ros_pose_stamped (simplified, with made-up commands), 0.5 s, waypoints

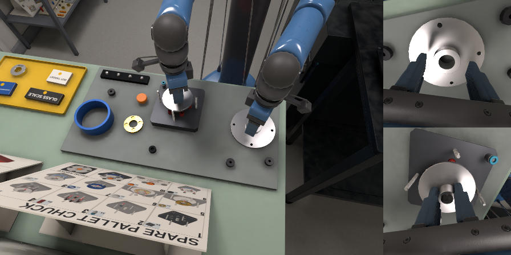R 481 -124 90, 0 0 -100, -87 -50 0, 25. L 486 117 56, 0 0 -100, 97 -26 0, 65. Base. Camera 853 40 659, -44 -14 -89, -29 96 -1
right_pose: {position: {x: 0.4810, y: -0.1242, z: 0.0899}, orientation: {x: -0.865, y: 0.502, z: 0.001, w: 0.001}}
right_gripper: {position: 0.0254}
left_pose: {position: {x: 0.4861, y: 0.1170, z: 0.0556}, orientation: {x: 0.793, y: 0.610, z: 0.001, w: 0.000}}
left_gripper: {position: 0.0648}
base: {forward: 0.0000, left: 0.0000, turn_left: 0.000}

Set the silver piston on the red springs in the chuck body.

right_pose: {position: {x: 0.4811, y: -0.1237, z: 0.0819}, orientation: {x: -0.865, y: 0.502, z: 0.000, w: 0.001}}
right_gripper: {position: 0.0118}
left_pose: {position: {x: 0.4861, y: 0.1171, z: 0.0557}, orientation: {x: 0.793, y: 0.610, z: 0.001, w: 0.001}}
base: {forward: 0.0001, left: 0.0000, turn_left: 0.000}
